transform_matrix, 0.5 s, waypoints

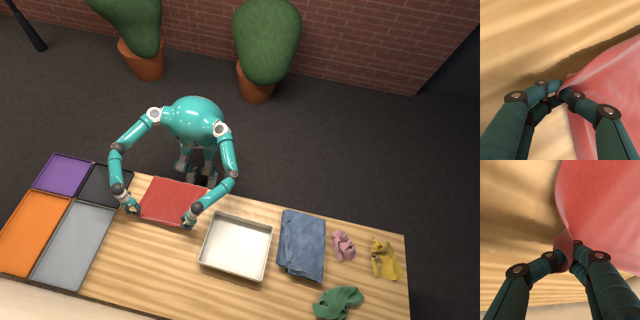R 714 -144 853, 26 34 -90, -53 83 16, 0, tips 0 2 142, 12 3 148, -12 3 148. L 709 170 853, 26 -32 -91, -52 -84 15, 0, tips 0 7 144, 12 -4 146, -12 -2 147. Base. Camera 1065 515 2483, -48 -7 -87, -24 97 5
right matrix: -0.808 -0.528 0.262 0.714 -0.437 0.834 0.336 -0.144 -0.396 0.157 -0.905 0.853; gripper: 0.000; thumb: 0.000 0.002 0.142; index: 0.012 0.003 0.148; middle: -0.012 0.003 0.148
left matrix: 0.814 -0.518 0.264 0.709 -0.431 -0.843 -0.323 0.170 0.390 0.149 -0.909 0.853; gripper: 0.000; thumb: 0.000 0.007 0.144; index: 0.012 -0.004 0.146; middle: -0.012 -0.002 0.147
base: 0.000 0.000 0.000

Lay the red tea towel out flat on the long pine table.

right matrix: -0.809 -0.526 0.261 0.714 -0.435 0.836 0.335 -0.146 -0.394 0.157 -0.905 0.853; thumb: 0.000 0.019 0.131; index: 0.012 -0.021 0.134; middle: -0.012 -0.020 0.135
left matrix: 0.815 -0.518 0.259 0.709 -0.430 -0.841 -0.329 0.170 0.388 0.157 -0.908 0.854; thumb: 0.000 -0.015 0.131; index: 0.012 0.013 0.136; middle: -0.012 0.020 0.135
base: 0.139 0.001 0.004
